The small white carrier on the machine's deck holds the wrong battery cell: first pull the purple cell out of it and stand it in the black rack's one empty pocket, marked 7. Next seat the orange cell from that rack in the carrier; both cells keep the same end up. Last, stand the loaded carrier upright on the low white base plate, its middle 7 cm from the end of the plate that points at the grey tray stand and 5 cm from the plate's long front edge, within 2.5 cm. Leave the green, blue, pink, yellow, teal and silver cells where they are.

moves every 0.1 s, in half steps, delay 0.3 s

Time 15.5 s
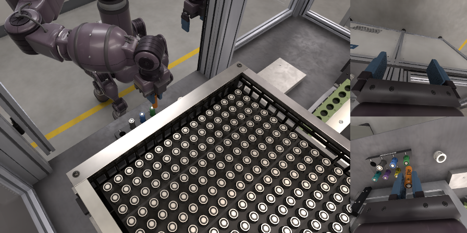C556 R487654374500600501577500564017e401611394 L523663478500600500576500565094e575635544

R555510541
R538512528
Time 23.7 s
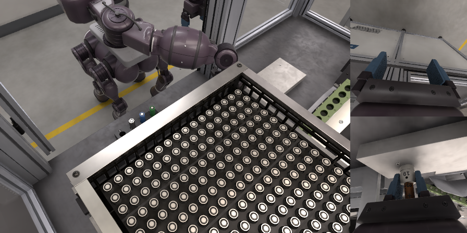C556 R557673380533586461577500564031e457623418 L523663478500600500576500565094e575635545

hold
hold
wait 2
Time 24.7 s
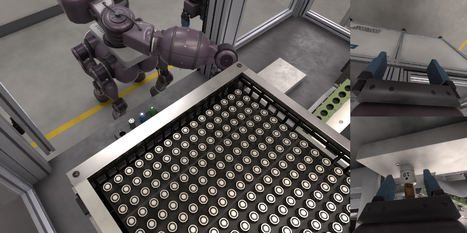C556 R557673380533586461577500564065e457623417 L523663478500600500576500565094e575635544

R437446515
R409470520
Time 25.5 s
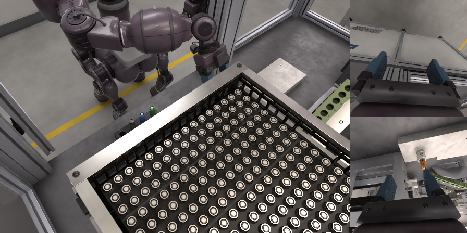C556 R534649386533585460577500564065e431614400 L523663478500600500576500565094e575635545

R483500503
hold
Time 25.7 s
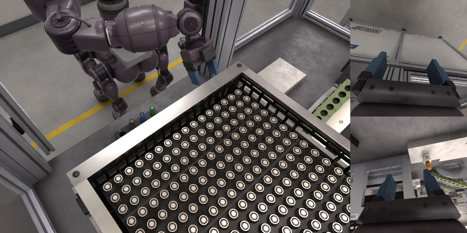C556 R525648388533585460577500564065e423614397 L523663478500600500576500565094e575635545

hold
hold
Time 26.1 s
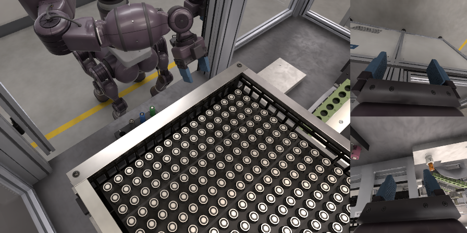C556 R520647389533586461577500564065e418614396 L523663478500600500576500565094e575635545

hold
hold
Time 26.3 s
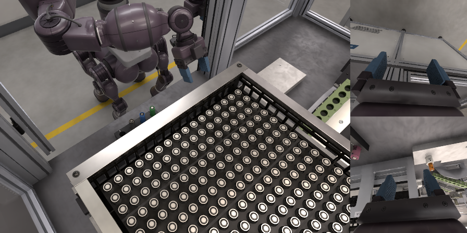C556 R520647389533586461577500564065e418614396 L523663478500600500576500564094e575635545

hold
hold
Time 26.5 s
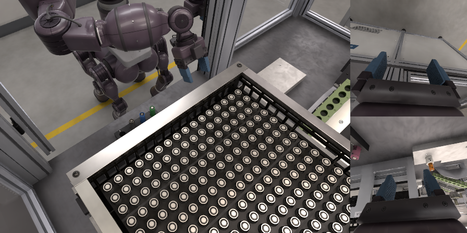C556 R520647389533586461577500564065e418614396 L523663478500600500576500564094e575635545

hold
hold
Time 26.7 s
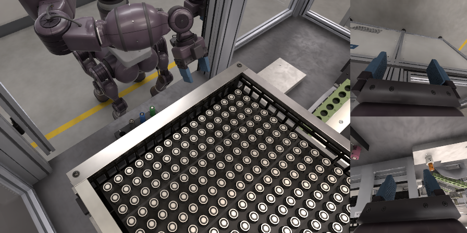C556 R520647389533586461577500564065e418614396 L523663478500600500576500564094e575635545

done
